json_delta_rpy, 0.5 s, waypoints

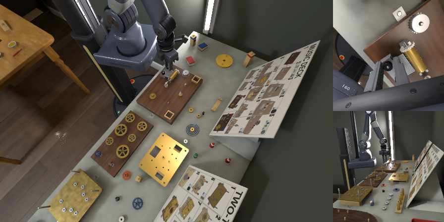R 282 -76 66, 1 0 -100, 78 -63 0, 22. Base. Camera 470 -598 720, -18 39 -90, 96 27 -8

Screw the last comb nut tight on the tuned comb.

{"arm": {"position": {"x": -0.7, "y": -0.3, "z": 0.9}, "rotation": {"roll": -0.3, "pitch": 0.2, "yaw": 32.5}, "grip": 0.11}}
